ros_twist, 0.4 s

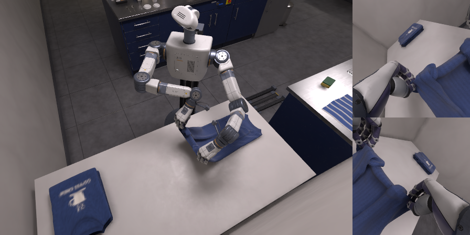R 510 72 189, 4 -2 -100, 86 -50 5, 1, tips 16 43 122, 21 59 124, 5 59 124, -12 56 122, -28 58 109. L 688 224 188, 4 -4 -100, -62 78 -6, 0, tips 16 -42 123, 21 -56 125, 4 -55 125, -13 -51 122, -28 -53 109. Base. Camera 1158 184 1183, -57 -14 -81, -24 97 0

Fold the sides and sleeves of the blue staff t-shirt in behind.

right_twist: {linear: {x: 0.000, y: 0.000, z: 0.000}, angular: {x: 0.00, y: 0.00, z: 0.00}}
right_gripper: {position: 0.000}
right_thumb: {thumb_x: 0.000, thumb_y: 0.000, thumb_z: 0.000}
right_index: {index_x: 0.000, index_y: 0.000, index_z: 0.000}
right_middle: {middle_x: 0.000, middle_y: 0.000, middle_z: 0.000}
right_ring: {ring_x: 0.000, ring_y: 0.000, ring_z: 0.000}
right_little: {little_x: 0.000, little_y: 0.000, little_z: 0.000}
left_twist: {linear: {x: 0.000, y: 0.000, z: 0.000}, angular: {x: 0.00, y: 0.00, z: 0.00}}
left_gripper: {position: 0.000}
left_thumb: {thumb_x: 0.000, thumb_y: 0.000, thumb_z: 0.000}
left_index: {index_x: 0.000, index_y: 0.000, index_z: 0.000}
left_middle: {middle_x: 0.000, middle_y: 0.000, middle_z: 0.000}
left_ring: {ring_x: 0.000, ring_y: 0.000, ring_z: 0.000}
left_little: {little_x: 0.000, little_y: 0.000, little_z: 0.000}
cmd_vel: {linear: {x: -0.025, y: 0.031}, angular: {z: 0.000}}
